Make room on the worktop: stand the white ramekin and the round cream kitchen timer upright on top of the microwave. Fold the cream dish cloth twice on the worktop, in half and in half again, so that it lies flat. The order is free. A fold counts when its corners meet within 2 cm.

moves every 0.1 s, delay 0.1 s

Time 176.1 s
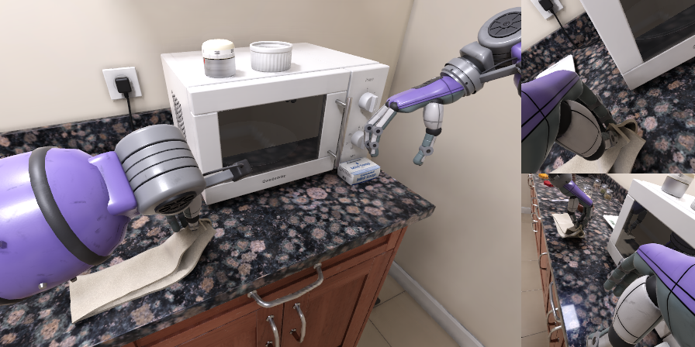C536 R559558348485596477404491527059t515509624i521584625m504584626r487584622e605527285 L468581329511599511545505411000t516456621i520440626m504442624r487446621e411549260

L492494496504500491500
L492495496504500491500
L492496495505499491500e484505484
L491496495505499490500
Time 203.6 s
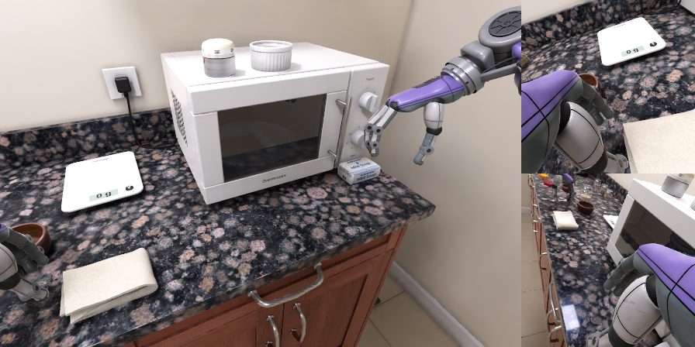C536 R559558348485596477404491527059t515509624i521584625m504584626r487584622e605527285 L417584305522596519561502420050t515485624i521421625m504421625r487420622e379542212

L494504496510497500500e498502482
L494505495510496500500
L495505496510497501500
L496506496508498500500
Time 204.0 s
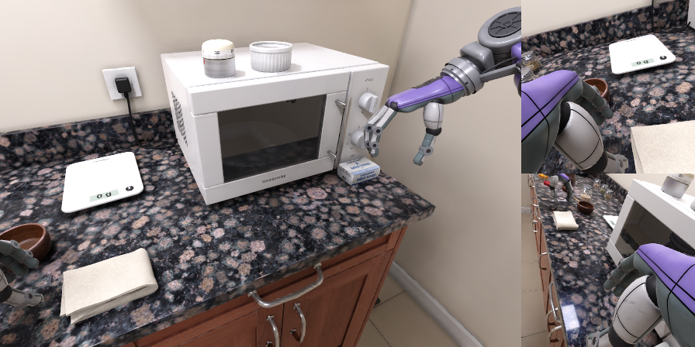C536 R559558348485596477404491527059t515509624i521584625m504584626r487584622e605527285 L414586304520592534565514425050t515485624i521421625m504421625r487420622e378544205

L497504497506499500500
L498503498504499500500
L499502499503499500500
L500501500
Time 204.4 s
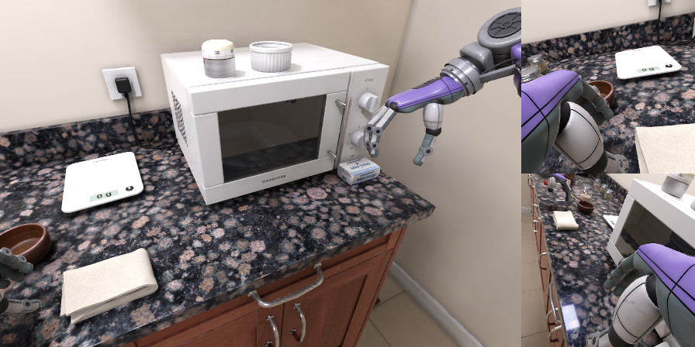C536 R559558348485596477404491527059t515509624i521584625m504584626r487584622e605527285 L413587303519589542566520427050t515485624i521421625m504421625r487420622e378546201

hold
hold
L500505500
L501510501
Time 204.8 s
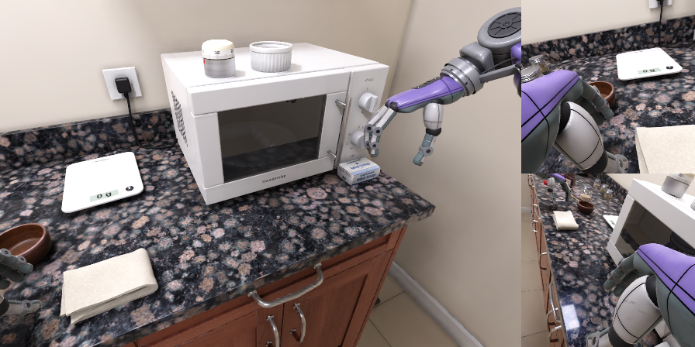C536 R559558348485596477404491527059t515509624i521584625m504584626r487584622e605527285 L413587303519588543566521428050t515485624i521421625m504421625r487420622e378546201

L501512502
L502512503
L504510503
L506508503
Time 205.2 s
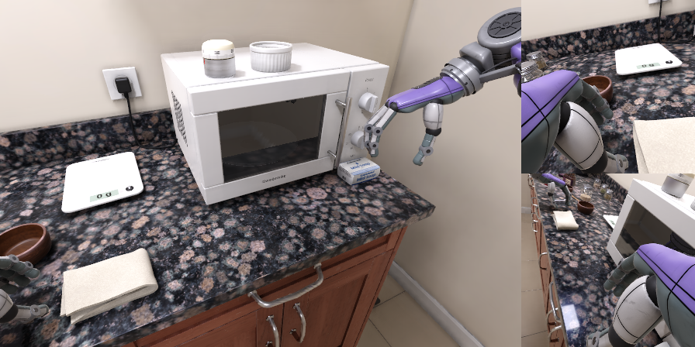C536 R559558348485596477404491527059t515509624i521584625m504584626r487584622e605527285 L414592304519588543566521428050t515485624i521421625m504421625r487420622e379549203

L506505503
L505502502
L503500501
L503500500
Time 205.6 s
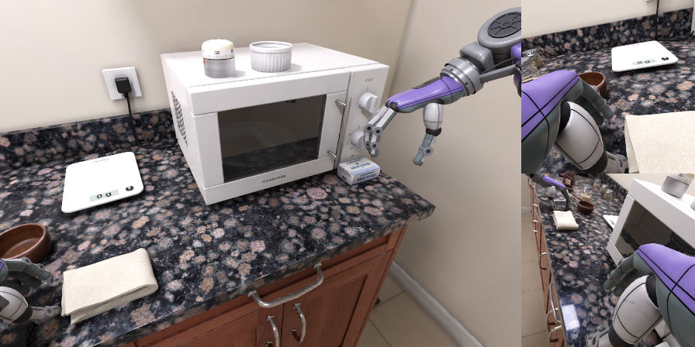C536 R559558348485596477404491527059t515509624i521584625m504584626r487584622e605527285 L416594305519588543566521428050t515485624i521421625m504421625r487420622e379550205

L503500500
L503500500
L503500500
L502500499
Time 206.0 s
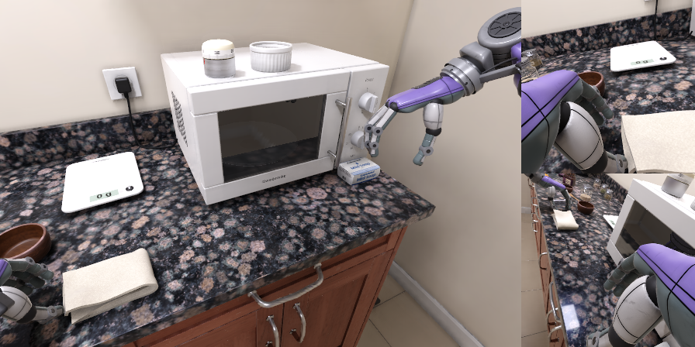C536 R559558348485596477404491527059t515509624i521584625m504584626r487584622e605527285 L417594305519588543566521428050t515485624i521421625m504421625r487420622e379551206

L501500499
L502500500
L503500500
L503500499
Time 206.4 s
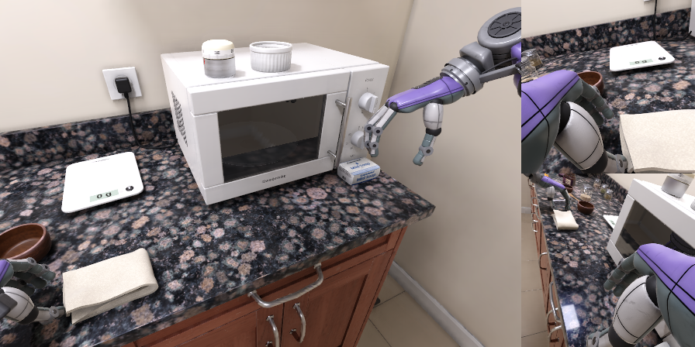C536 R559558348485596477404491527059t515509624i521584625m504584626r487584622e605527285 L418594305519588543566521428050t515485624i521421625m504421625r487420622e380551206

L502500499
L502500500
hold
hold
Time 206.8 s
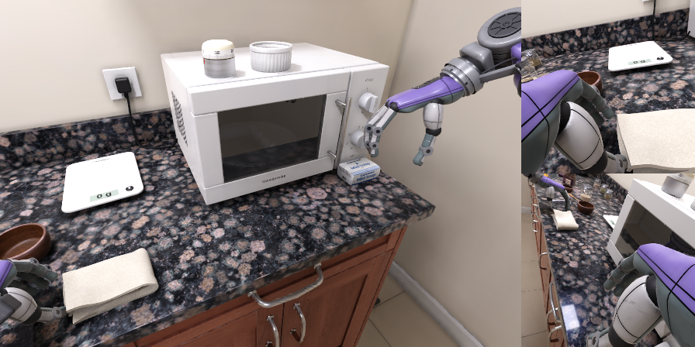C536 R559558348485596477404491527059t515509624i521584625m504584626r487584622e605527285 L419594305519588543566521428050t515485624i521421625m504421625r487420622e380551207

hold
L500500500499500500500
L500500500498501499500
L500501501497502498500
L500502501495502496500
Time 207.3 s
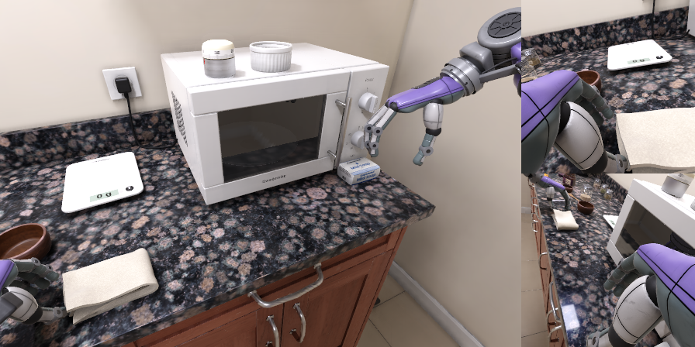C536 R559558348485596477404491527059t515509624i521584625m504584626r487584622e605527285 L419594305520589541565518427050t515485624i521421625m504421625r487420622e379551207

L500501501495503496500e498492503
L500501502496504497500
L500500501497504498500
L501499501498504499500
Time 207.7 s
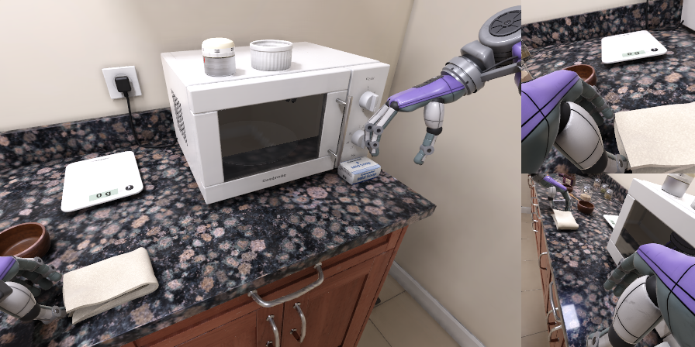C536 R559558348485596477404491527059t515509624i521584625m504584626r487584622e605527285 L420594305527590534562510423050t515485624i521421625m504421625r487420622e379547207

L501500500499505499500
L501501500500506499500
L501501500500506500500
L502501500499507500500
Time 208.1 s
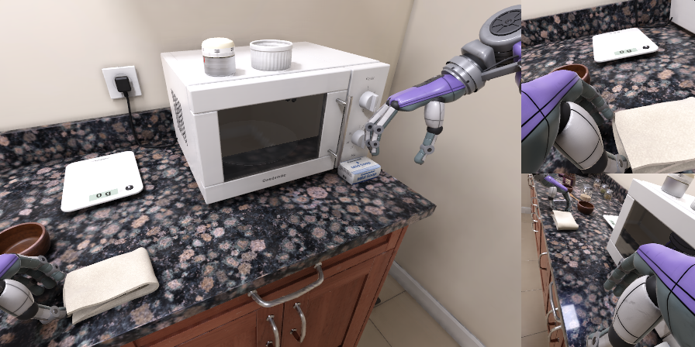C536 R559558348485596477404491527059t515509624i521584625m504584626r487584622e605527285 L420594305530590530556509418050t515485624i521421625m504421625r487420622e379546206

L502500501500507500500
L501500501500505500500
L501500500500503500500
hold
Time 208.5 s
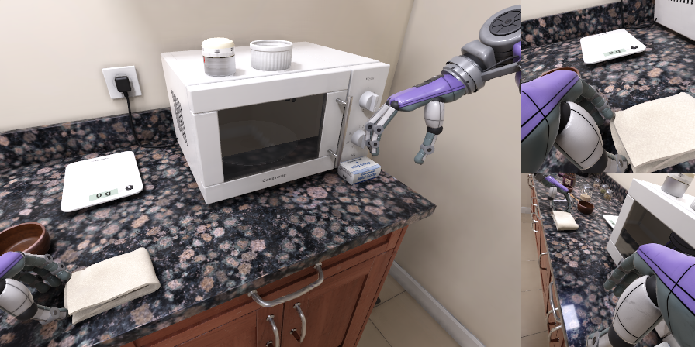C536 R559558348485596477404491527059t515509624i521584625m504584626r487584622e605527285 L421594305532591527549508413050t515485624i521421625m504421625r487420622e378546206

hold
L499501499
L497501499
L496500498
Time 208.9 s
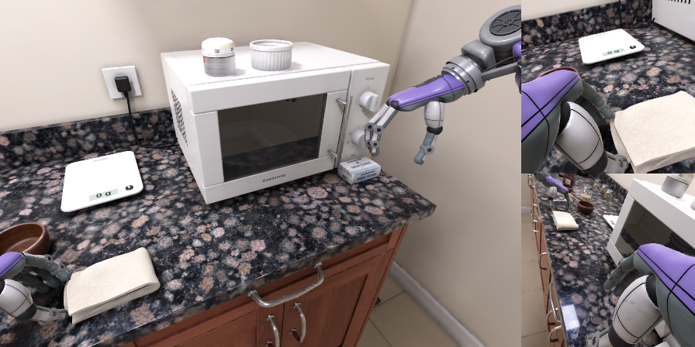C536 R559558348485596477404491527059t515509624i521584625m504584626r487584622e605527285 L421595305533591527549509413050t515485624i521421625m504421625r487420622e378546205

L496499498
L495499497
L494499497t500501500r500499500
L493497497499500499500
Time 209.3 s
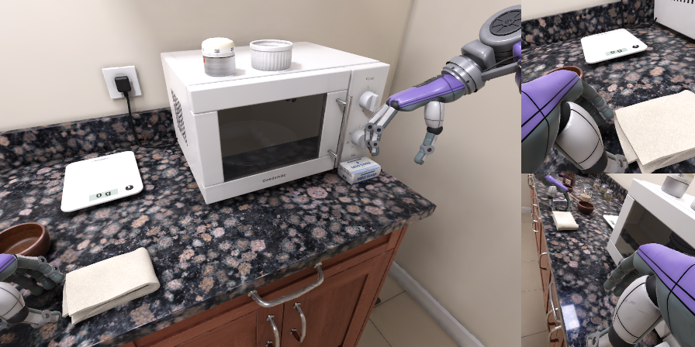C536 R559558348485596477404491527059t515509624i521584625m504584626r487584622e605527285 L419594303533591527549509413050t515486624i521421625m504421625r487420622e378545203

L492493497498500497500t500502500i500499500m500498500r500498500
L489488496497500495500
L486485494497500494500t500502500i500498500m500498500r500498500
L486484493496500493500
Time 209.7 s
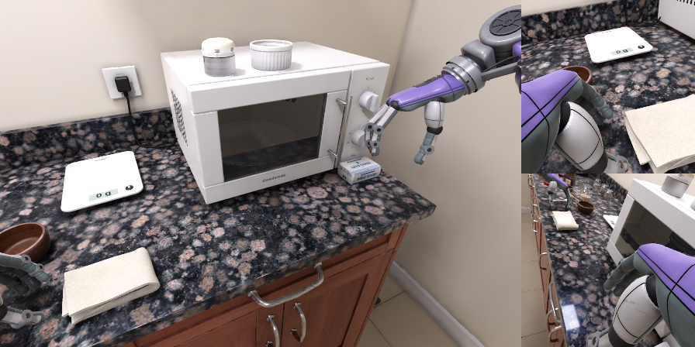C536 R559558348485596477404491527059t515509624i521584625m504584626r487584622e605527285 L414590301538589524549502413053t515487624i521420625m504419625r487418622e377542199

L487483494496501493500t500502500i500498500m500499500r500498500
L489482495496501493500m500499500r500499500
L490482495496501493500i500498500m500498500r500499500
L490480495496501493500t500501500r500499500e500489496
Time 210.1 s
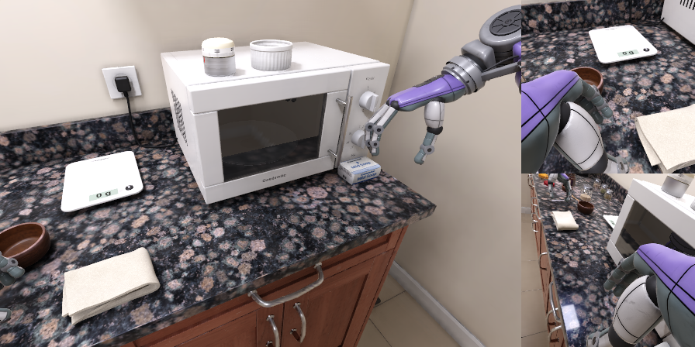C536 R559558348485596477404491527059t515509624i521584625m504584626r487584622e605527285 L409582299548586518548492413056t515489624i521418625m504418625r487417622e377538196

L491480495495501493500t500502500i500498500m500498500r500498500
L492480495495501493500
L493481495495502493500
L495483496497502494500
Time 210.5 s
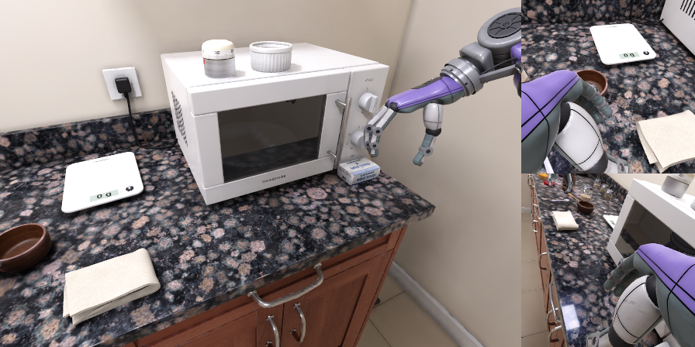C536 R559559348485596477404491527059t515509624i521584625m504584626r487584622e605527285 L406574297557582511545481413059t515491624i521416625m504416625r487415622e377536195

L498487498498501496500
hold
L500498500
L500500500
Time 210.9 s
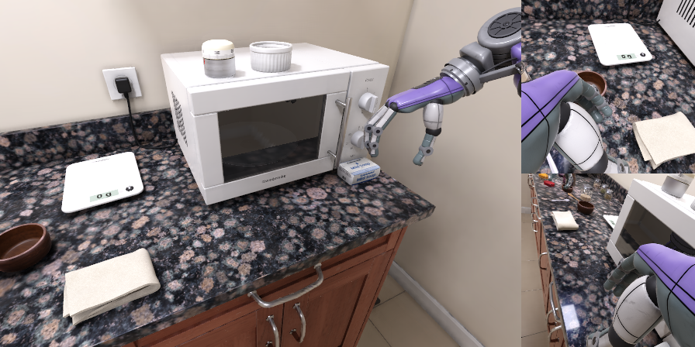C536 R559558348485596477404491527059t515509624i521584625m504584626r487584622e605527285 L406571296560580509543478413059t515491624i521416625m504416625r487415622e377535195

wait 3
L501500501499499500500
L502500501498497501500
L503501501497494502500
L505501502496492502500
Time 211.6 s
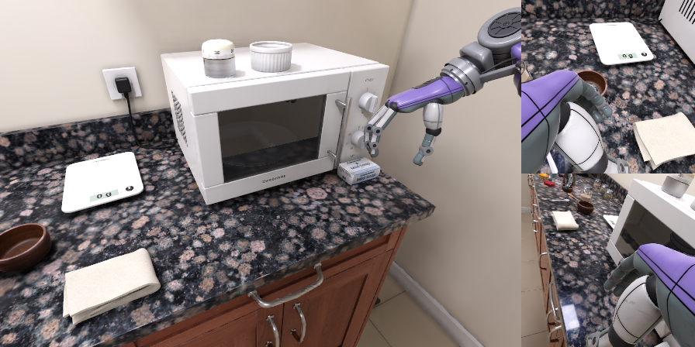C536 R559558348485596477404491527059t515509624i521584625m504584626r487584622e605527285 L406571296559580509546476415059t515491624i521416625m504416625r487415622e377535196

L506500502495491502500
L506501502494489503500
L507502503493487503500
L508502504493486503500
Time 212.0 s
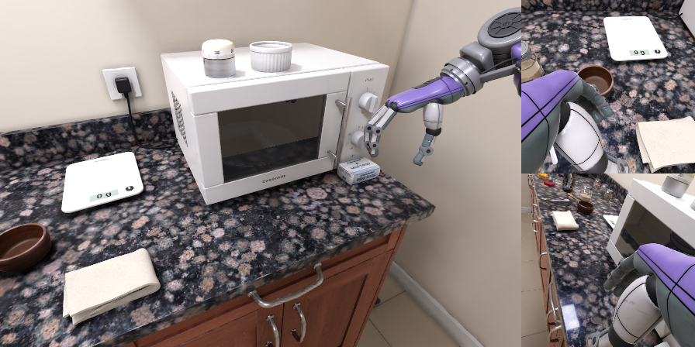C536 R559558348485596477404491527059t515509624i521584625m504584626r487584622e605527285 L408571297554583511559472425059t515491624i521416625m504416625r487415622e377534201

L508503504493485503500
L508503503493485503500
L508503504493486502500
L508504504493486501500e503494521
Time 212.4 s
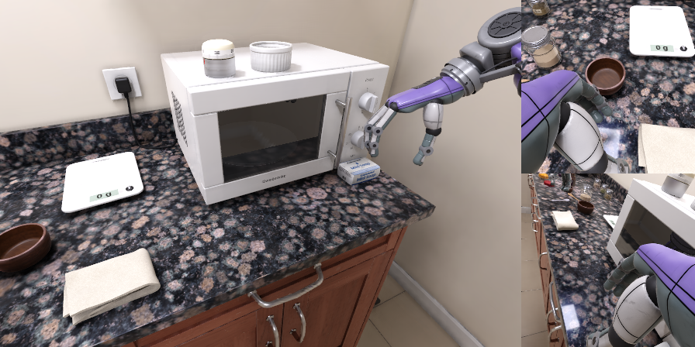C536 R559558348485596477404491527059t515509624i521584625m504584626r487584622e605527285 L411572298548586514574468441060t515491624i521416625m504416625r487415622e378533207

L507504504493485500500
L507503504494485499500
L507505503495486499500
L507505503495485499500
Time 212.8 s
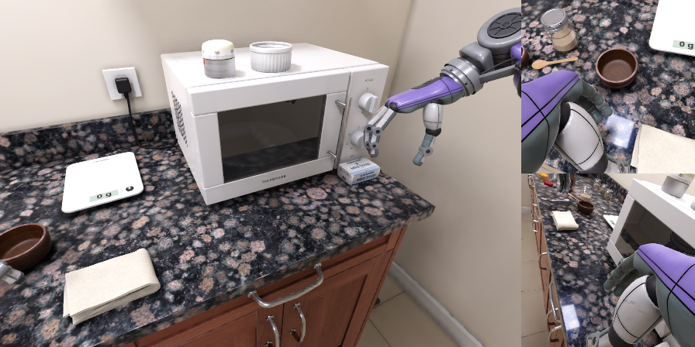C536 R559559348485596477404491527059t515509624i521584625m504584626r487584622e605527285 L415575300545588516586463464060t515491624i521416625m504416625r487415622e380531218

L506505504494485498500
L506506504494485497500
L505507504495485498500
L505508504495485498500
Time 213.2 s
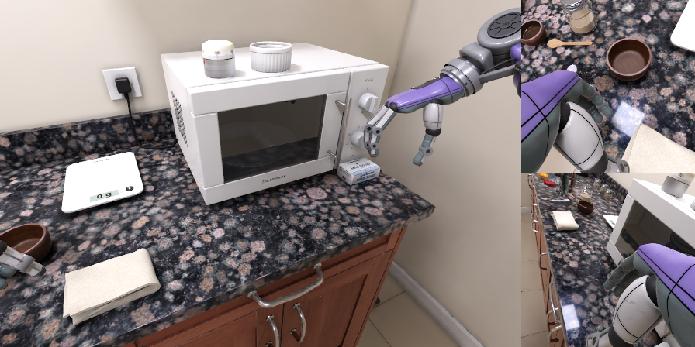C536 R559559348485596477404491527059t515509624i521584625m504584626r487584622e605527285 L417577302544588519590458487060t515491624i521416625m504416625r487415622e382532225

L505509504494485497500e507498517
L504509505494485497500
L505510505494485498500
L508513505495485498500
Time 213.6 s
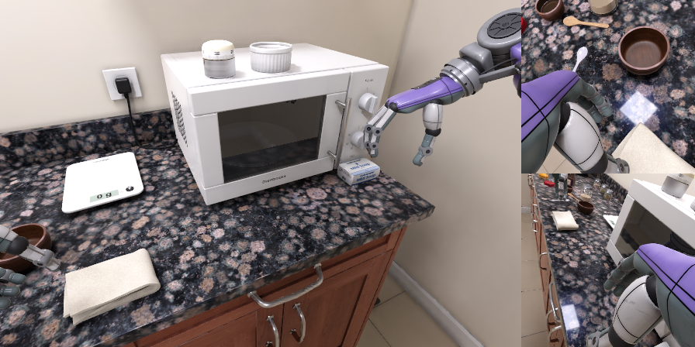C536 R559559348485596477404491527059t515509624i521584625m504584626r487584622e605527285 L419581304542588521588455512060t515491624i521416625m504416625r487415622e385532233

L509513504496486499500
L508513503496487499500
L507515503497489499500
L508517503499491498500
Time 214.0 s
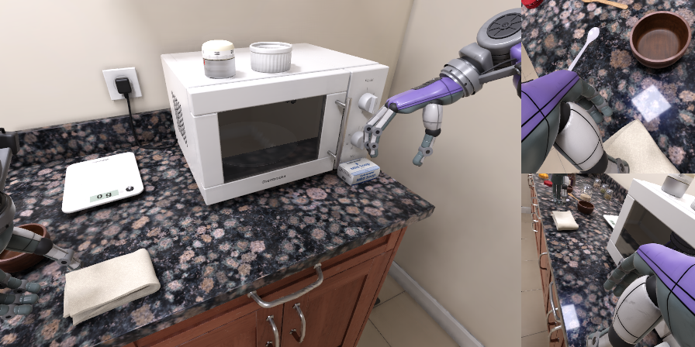C536 R559559348485596477404491527059t515509624i521584625m504584626r487584622e605527285 L422587306540589524583454532060t515491624i521416625m504416625r487415622e388535238

L507515502500493498500
L504511501501495499500
L502506501
hold
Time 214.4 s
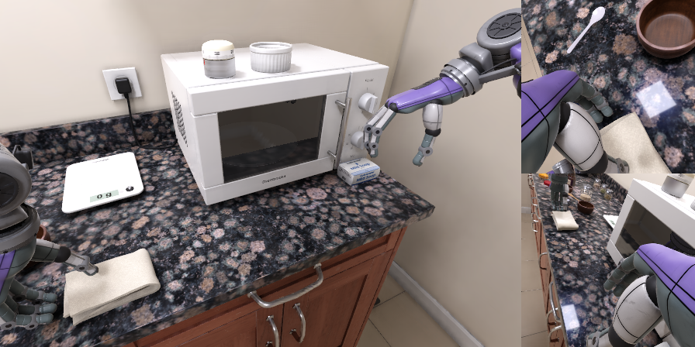C536 R559559348485596477404491527059t515509624i521584625m504584626r487584622e605527285 L425592307539588528578453540060t515491624i521416625m504416625r487415622e389538240

hold
hold
L500501500
L501502501
L502503501
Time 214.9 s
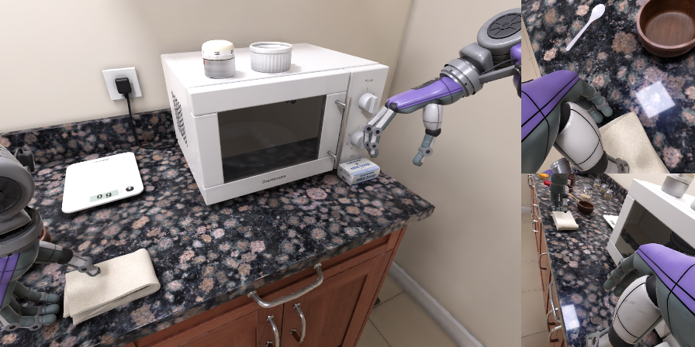C536 R559559348485596477404491527059t515509624i521584625m504584626r487584622e605527285 L425593307539588528579453540060t515491624i521416625m504416625r487415622e389538240

L502502501
L503501501
L503500501
L503500501
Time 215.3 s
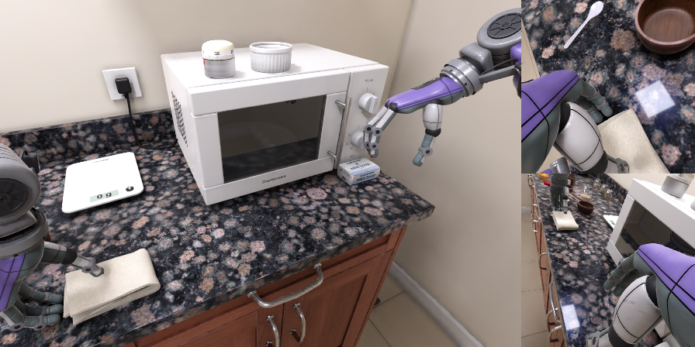C536 R559559348485596477404491527059t515509624i521584625m504584626r487584622e605527285 L426594307539588528579453540060t515491624i521416625m504416625r487415622e390538240

L503500501
L504500501
L503500502
L503500502
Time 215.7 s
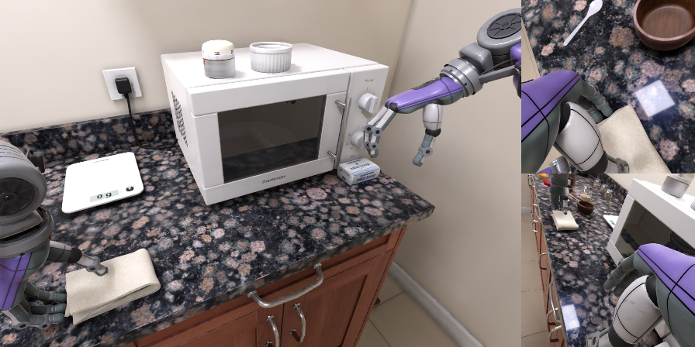C536 R559559348485596477404491527059t515509624i521584625m504584626r487584622e605527285 L428594308539588528579453540060t515491624i521416625m504416625r487415622e391539242

L503499501
L502498501
L502496501
L502496501
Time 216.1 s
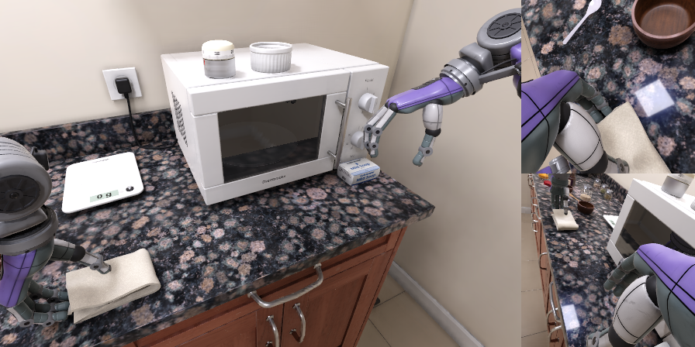C536 R559559348485596477404491527059t515509624i521584625m504584626r487584622e605527285 L428593308539588528579453540060t515491624i521416625m504416625r487415622e391539242

L502495501
L502495501
L502495501e501494503
L502495501
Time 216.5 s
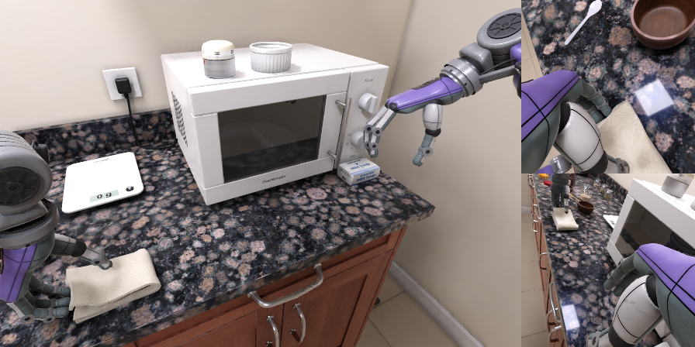C536 R558559348485596477404491526059t515509624i521584625m504584626r487584622e605527285 L430591309539588528579453540060t515491624i521416625m504416625r487415622e391537243

L501495500
L500495500
L500497500
L500498501
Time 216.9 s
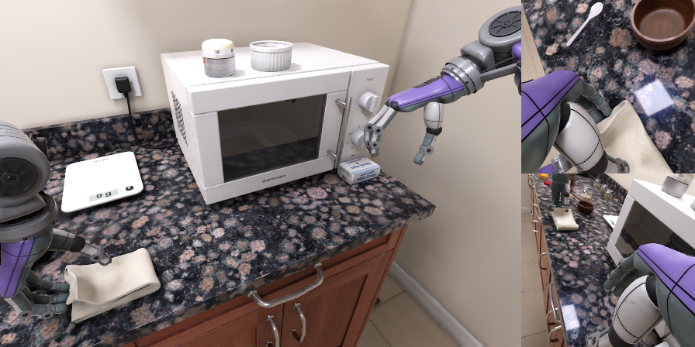C536 R559558348485596477404491526059t515509624i521584625m504584626r487584622e605527285 L430588309539588528579453540060t515491624i521416625m504416625r487415622e392535243

hold
hold
hold
L501499499
L502499498
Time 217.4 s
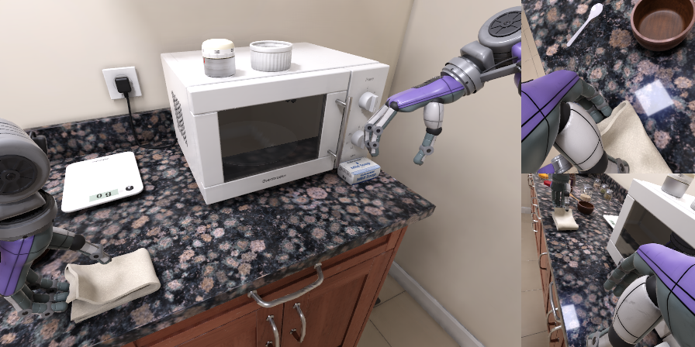C536 R559558348485596477404491527059t515509624i521584625m504584626r487584622e605527285 L430588309539588528579453540060t515491624i521416625m504416625r487415622e392535243

L502499498
L502499498
L502499497
L502499496
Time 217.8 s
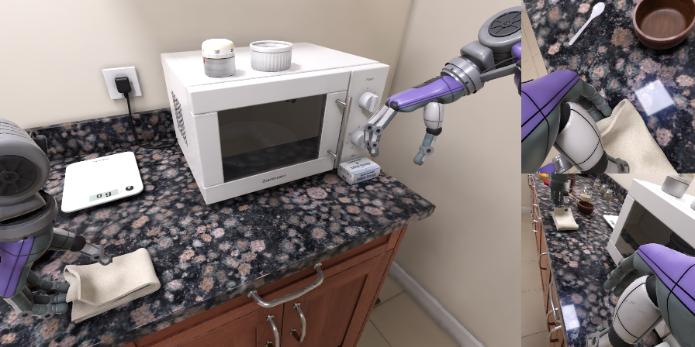C536 R559558348485596477404491527059t515509624i521584625m504584626r487584622e605527285 L431587308539588528579453540060t515491624i521416625m504416625r487415622e391535243

L502499497
L502500497
hold
L501501498
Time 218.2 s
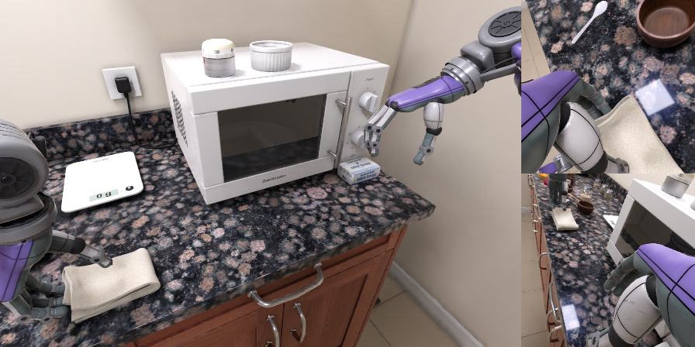C536 R559558348485596477404491527059t515509624i521584625m504584626r487584622e605527285 L432587307539588528579453540060t515491624i521416625m504416625r487415622e391535243

hold
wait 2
L499500500t500498500i499501500m500501500r500505500
L498500499500500499500t500493500i499504500m500502500r500506500
L497500499501500498500t500495500i500505500m500505500r500504500
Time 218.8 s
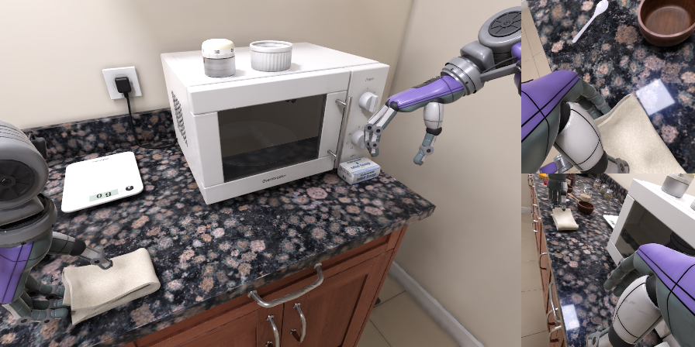C536 R559558348485596477404491527059t515509624i521584625m504584626r487584622e605527285 L432587306539588528579453540059t515491624i521416625m504416625r487416622e391535242

L497501499501500498500t500495500i500505500m500505500r500505500
L496501499501500498500t500496500i500505500m500505500r500505500
L496501499501500498500i500505500m500505500r500505500
L497501499501500498500t500496500i500505500m500505500r500505500
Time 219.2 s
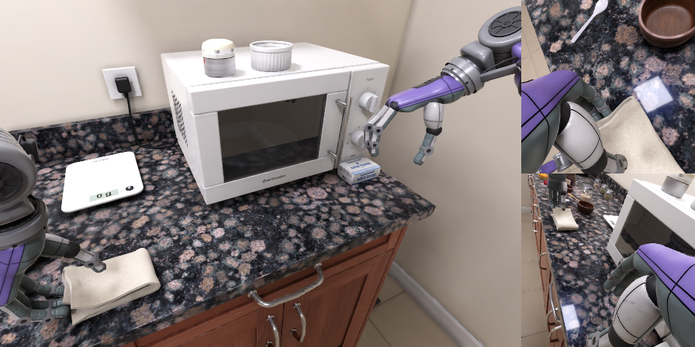C536 R559558348485596477404491527059t515509624i521584625m504584626r487584622e605527285 L430588306542586529577450539046t515483624i521423625m504422625r487424622e389536240

L497501498501500498500t500494500i500505500m500505500r500505500
L497501498501500498500t500496500i500505500m500505500r500505500
L497502498501500498500t500494500i500507500m500505500r500505500
L497502498501500498500i500505500m500505500r500505500
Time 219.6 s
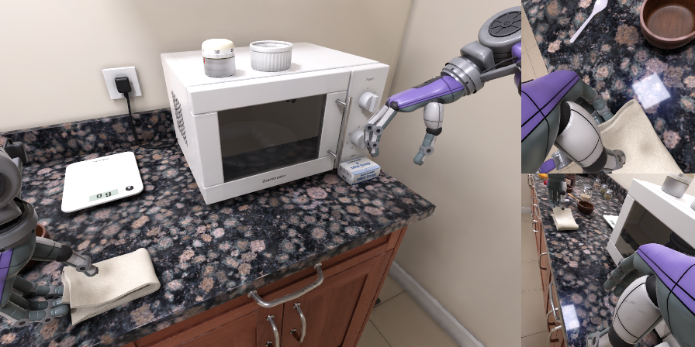C536 R559558348485596477404491527059t515509624i521584625m504584626r487584622e605527285 L429588305544584530575447538034t515478624i521429625m504428625r487430622e388537237

L496502498501500498500t500494500i500505500m500505500r500505500
L496502498501500498500i500505500m500505500r500505500
L497502498501500498500t500494500i500505500m500505500r500505500
L497503498i500505500m500505500r500505500
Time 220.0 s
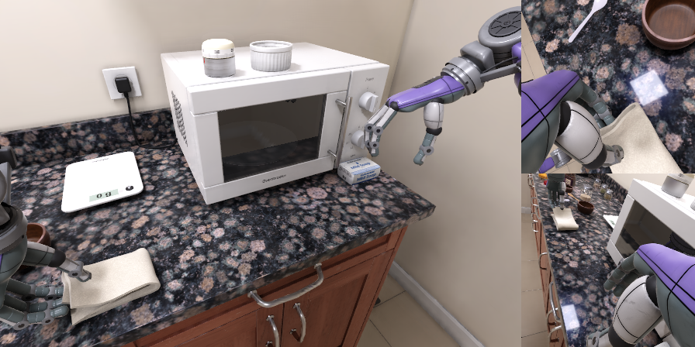C536 R559558348485596477404491527059t515509624i521584625m504584626r487584622e605527285 L428589304547583532574444537022t515472624i521436625m504435625r487436622e386538235

L497503499501500498500t500496500i500505500m500505500r500505500
L498502499501500498500t500495500i500505500m500505500r500505500
L498501499501500498500i500505500m500505500r500505500
Lt500495500i500505500m500505500r500505500
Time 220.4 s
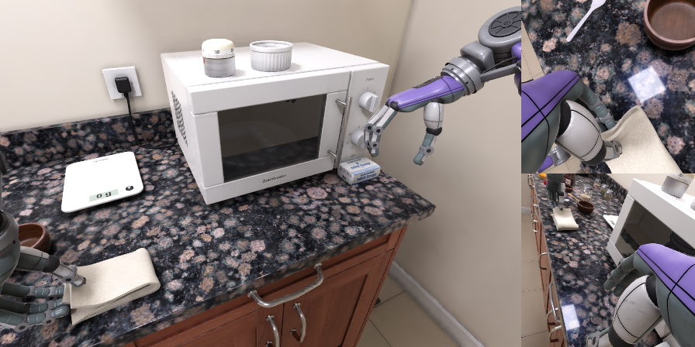C536 R559558348485596477404491527059t515509624i521584625m504584626r487584622e605527285 L427590304549581533572442537010t515467625i521442625m504441626r487442622e385538233

Lt500495500i500505500m500506500r500505500
Lt500495500i500506500m500506500r500506500
Lt500494499i500506499m500506499r500506500
Lt500492499i500508498m500506499r500505500
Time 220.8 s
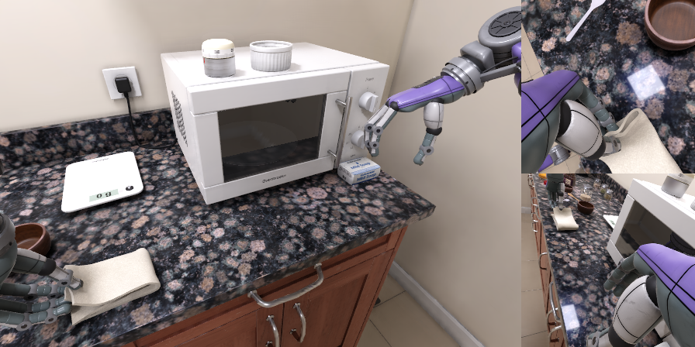C536 R559558348485596477404491527059t515509624i521584625m504584626r487584622e605527285 L426590304549580533572441537003t515464625i521445626m504446626r487448622e385538232

Lt500494499i500505499m500502499
Lt500489497i499507498m500503499
Lt501482494i499512496m500505497
Lt501479493i499513495m500506497
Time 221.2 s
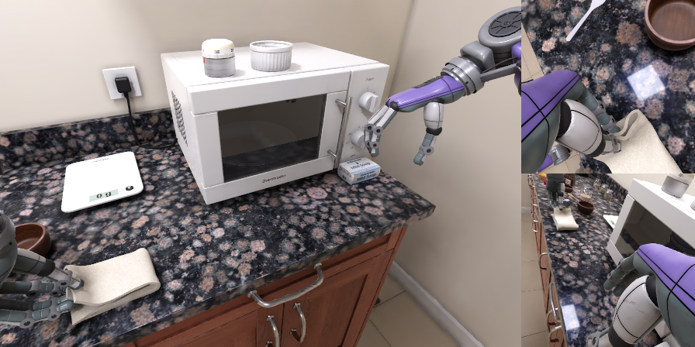C536 R559558348485596477404491527059t515509624i521584625m504584626r487584622e605527285 L426590304549580533572441537000t515463626i523449626m503449626r487453622e385538232

hold
Lm501506497
hold
Li497512495
L500498499
L500497498500500499500t501480493
L500496497501500498500
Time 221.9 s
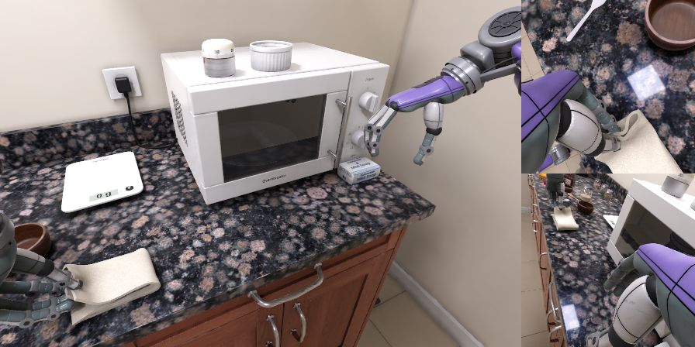C536 R559558348485596477404491527059t515509624i521584625m504584626r487584622e605527285 L426589303550580533572441537000t516463626i523448626m504449626r487453622e385538232

L500497496502500497500
L501498493502500497500
L502500492501500497500
L502501493501500497500
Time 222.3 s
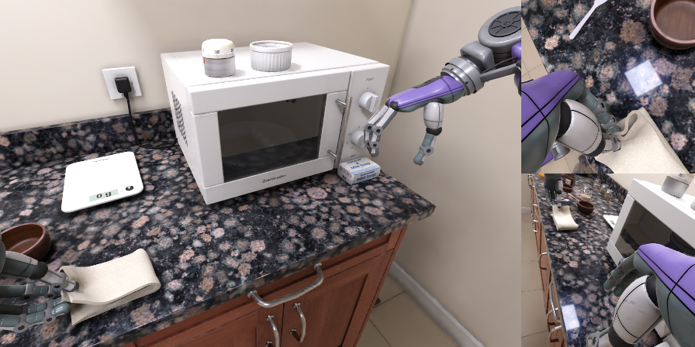C536 R559558348485596477404491527059t515509624i521584625m504584626r487584622e605527285 L427588301553577535569437535000t516463626i523448626m504449626r487453622e383539228

L500502495501500497500
L499505497501500497500
L497507498501500498500
L497507499501500499500
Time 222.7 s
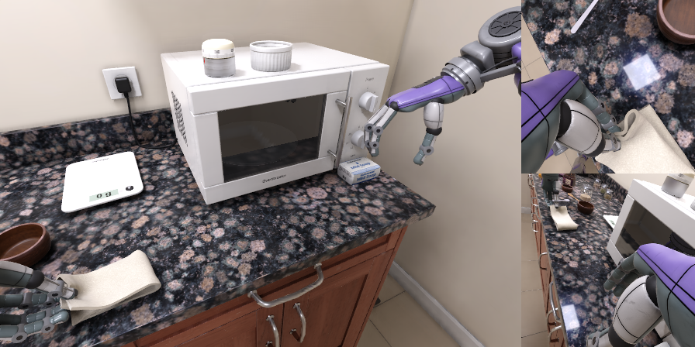C536 R559558348485596477404491527059t515509624i521584625m504584626r487584622e605527285 L427590300556575536566434534000t516463626i522448626m504449626r487453622e382540225

L498506499
hold
hold
hold
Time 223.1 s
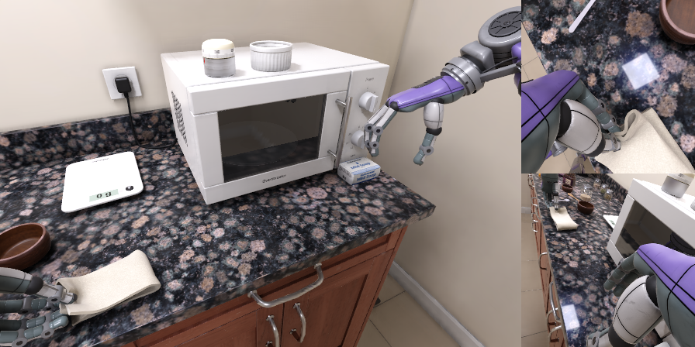C536 R559558348485596477404491527059t515509624i521584625m504584626r487584622e605527285 L426591299556574537566433534000t516463626i522448626m504449626r487453622e382541224

L500500501
L500500503
L500501504
L501502503
L501503502
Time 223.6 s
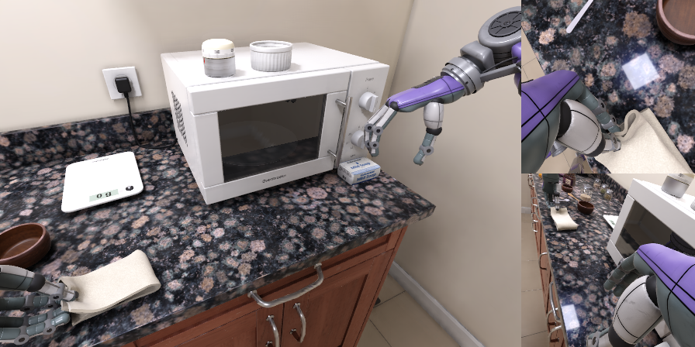C536 R559558348485596477404491527059t515509624i521584625m504584626r487584622e605527285 L426592300556574536566433534000t516463626i522448626m504449626r487453622e382541225

L500504501
L500505500
hold
hold
